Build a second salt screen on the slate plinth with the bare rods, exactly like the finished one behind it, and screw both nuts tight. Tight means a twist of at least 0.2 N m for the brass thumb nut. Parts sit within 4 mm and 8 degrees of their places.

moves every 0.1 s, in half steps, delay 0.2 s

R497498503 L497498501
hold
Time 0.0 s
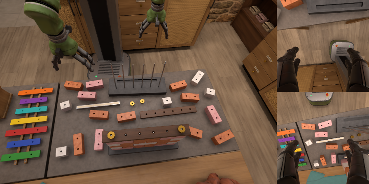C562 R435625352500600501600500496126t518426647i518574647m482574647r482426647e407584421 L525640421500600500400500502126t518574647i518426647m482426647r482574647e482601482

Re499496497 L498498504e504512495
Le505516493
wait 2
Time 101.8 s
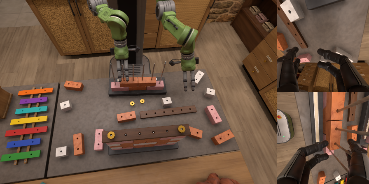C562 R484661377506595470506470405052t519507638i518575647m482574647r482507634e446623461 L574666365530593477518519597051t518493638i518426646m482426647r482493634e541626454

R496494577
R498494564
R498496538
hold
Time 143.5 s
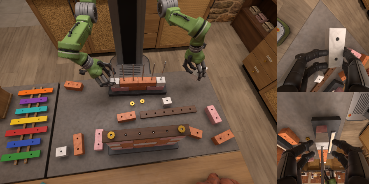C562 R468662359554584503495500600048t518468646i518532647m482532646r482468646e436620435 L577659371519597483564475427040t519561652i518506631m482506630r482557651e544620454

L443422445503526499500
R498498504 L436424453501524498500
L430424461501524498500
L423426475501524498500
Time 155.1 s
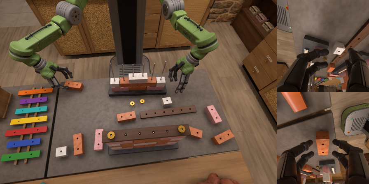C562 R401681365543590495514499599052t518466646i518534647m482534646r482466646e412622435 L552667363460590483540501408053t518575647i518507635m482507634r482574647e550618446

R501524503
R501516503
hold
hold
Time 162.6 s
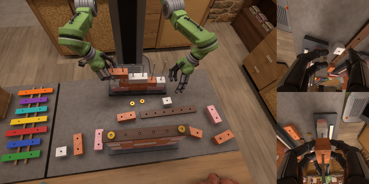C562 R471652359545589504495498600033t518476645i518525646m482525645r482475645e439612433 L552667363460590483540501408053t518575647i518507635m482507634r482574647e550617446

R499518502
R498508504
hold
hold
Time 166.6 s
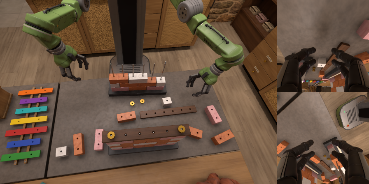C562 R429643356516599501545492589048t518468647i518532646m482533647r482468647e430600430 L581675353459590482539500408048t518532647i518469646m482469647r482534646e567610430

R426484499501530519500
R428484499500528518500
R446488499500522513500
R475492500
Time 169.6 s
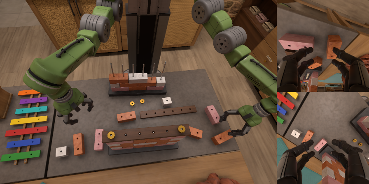C562 R447639301500600501568500574048t518468647i518532646m482533647r482468647e464598373 L618675298459590483539500408051t518534647i518466646m482466647r482534647e605610375

hold
hold
hold
hold
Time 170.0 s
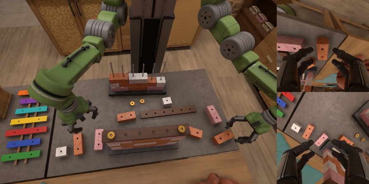C562 R451639296500600501568500574048t518468647i518532646m482533647r482468647e466598370 L622675294459589483539500408051t518534647i518466646m482466647r482534647e607610372

hold
hold
hold
hold
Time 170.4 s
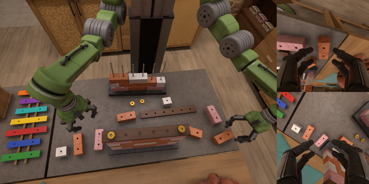C562 R450639297500600500568500574048t518468647i518532646m482533647r482468647e466597370 L621675294459590483539500408051t518534647i518466646m482466647r482534647e607610371

hold
hold
L497510501
L496522500501500498500
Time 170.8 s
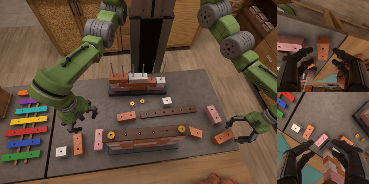C562 R450639297500600500568500574048t518468647i518532646m482533647r482468647e466598370 L621675294459590482539500408051t518534647i518466646m482466647r482534647e607610372

L496528500
L499530502
L499532502
L498532504
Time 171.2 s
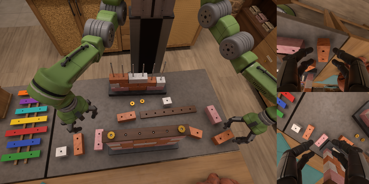C562 R450639297500600500568500574048t518468647i518532646m482533647r482468647e466598370 L621680294460590483539500408051t518534647i518466646m482466647r482534647e607611371

L498524504
L498516504
hold
L499500502
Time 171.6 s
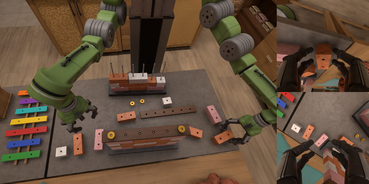C562 R450639297500600500568500574048t518468647i518532646m482533647r482468647e466598370 L621686294460590483539500408051t518534647i518466646m482466647r482534647e608612370

L499498502
hold
Lt500497500i500503500m500503500r500497500
Lt500491500i500508500m500509500r500491500
Lt500488500i500512500m500512500r500488500
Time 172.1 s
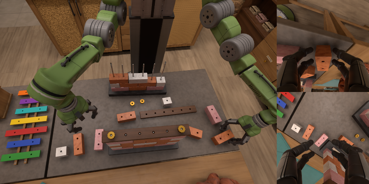C562 R450639297500600500568500574048t518468647i518532646m482533647r482468647e466598370 L621687294460590483539500408051t518533647i518467646m482467647r482534647e608612370

Lt500496499i500505499m500505499r500494499
Lt500488496i500517495m500517495r500483495
Lt500478490i500532486m500532486r500469486
L499496502t500472487i500539480m500539480r500461480
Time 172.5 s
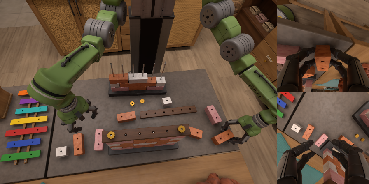C562 R450639297500600500568500574048t518468647i518532646m482533647r482468647e466598370 L621687294460590483539500408036t518526646i518474646m482474646r482526647e608612370

L499486502i500538481m500538481
L497474501
L497462501r500463482
L499450502t500474489
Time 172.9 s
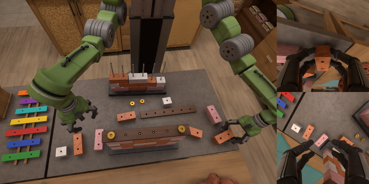C562 R450639297500600500568500574048t518468647i518532646m482533647r482468647e466598370 L621685294460590483539500408033t519524645i518475646m482475646r482525646e607612370

L501442503
L502442501
L500462500
L499484502
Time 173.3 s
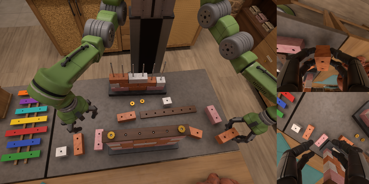C562 R450639297500600500568500574048t518468647i518532646m482533647r482468647e466598370 L621674293460590483539500408033t519524646i518475646m482475646r482525646e607610371

hold
hold
hold
R498490504e500492496 L498488504e502490496
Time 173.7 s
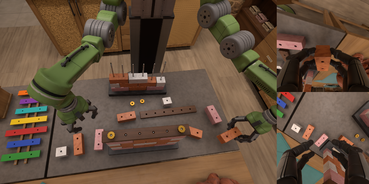C562 R450639297500600500568500574048t518468647i518532646m482533647r482468647e466598370 L621673293460590483539500408033t519524646i518475646m482475646r482525646e607609371

R498476504e500478496 L498474504e502476496
R498462504e500464496 L498458504e502462496
R500450504e500454496 L498448504e502454496
R500444504e500448496 L498442504e502450496
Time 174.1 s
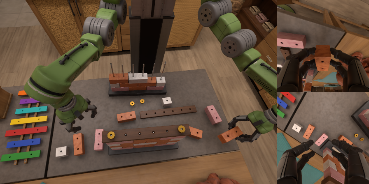C562 R450634297500600500568500574048t518468647i518532646m482533647r482468647e466593370 L621669293460590483539500408033t519524646i518475646m482475646r482525646e607605371

R499448502e500450496 L499444502e502448496
R499454502e498454495 L499450502e502450496
R499454502e500454496 L499450502e502452496
R499454502e500456496 L498452504e502454496
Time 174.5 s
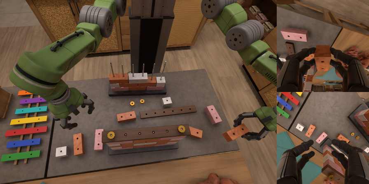C562 R450623297500600500568500574048t518468647i518532646m482533647r482468647e466582370 L621657293460590483539500408033t519524646i518475646m482475646r482525646e607594371

R498454504e500456496 L498452504e502454496
R498458504e499458497 L498456504e502454496
R498466504e499464497 L498464504e503456495
R500482504e499480497 L498480504e502472496
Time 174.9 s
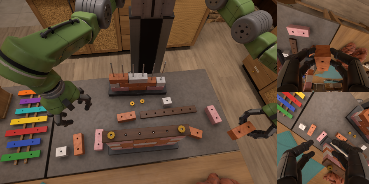C562 R450614296500600500568500574048t518468647i518532646m482533647r482468647e466573370 L621648293460590483539500408033t519524646i518475646m482475646r482525646e607585371

hold
R499500502
hold
hold
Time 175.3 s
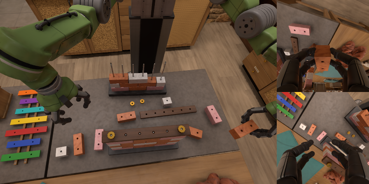C562 R450612297500600500568500574048t518468647i518532646m482533647r482468647e466571370 L621646293460590483539500408033t519524646i518475646m482475646r482525646e607582371

L495490506
L469478516500502500500
L439464522502506501500
L415454528504508502500
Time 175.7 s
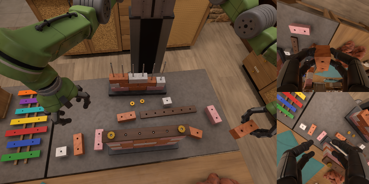C562 R451612296500600501568500574048t518468647i518532646m482533647r482468647e466570370 L619645294460590483539500408033t519524646i518475646m482475646r482525646e605583373

L405448531504510502500
L404450533504510502500
L406452532504510502500
L408454533503510504500
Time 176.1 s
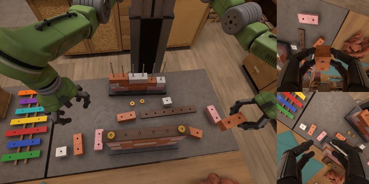C562 R450612297500600501568500574048t518468647i518532646m482533647r482468647e466570370 L600635300460591487533502406033t519524646i518475646m482475646r482525646e595584380

L410452534503512504500
L406452537503512504500
L403452542503510504500
L404454545501510503500
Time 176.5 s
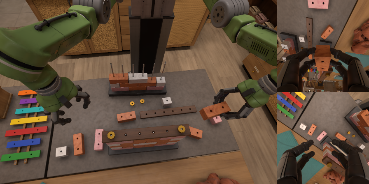C562 R450612296500600501568500574048t518468647i518532646m482533647r482468647e466570370 L580625307458591491526503404033t519524646i518475646m482475646r482525646e586582387

L408454547501510503500
L412456551501510503500
L414460557501510503500
L416468565501510503500
